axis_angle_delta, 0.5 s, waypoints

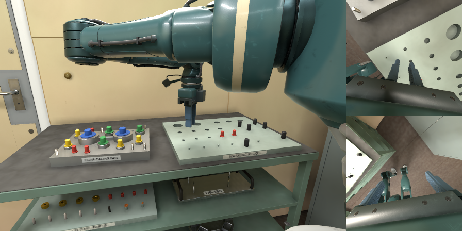R 341 -187 249, 0 0 -100, 0 -100 0, 110. L 308 361 89, 0 0 -100, 99 -12 0, 25. Base. Camera -270 210 292, 90 33 -29, 34 -94 -1

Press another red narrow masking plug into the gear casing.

right position: 0.0 0.0 0.0; rotation: 0.90 0.43 0.00 0.1
left position: 7.5 -9.8 -1.4; rotation: -0.79 -0.61 0.07 0.4
base: 0.0 0.0 0.0
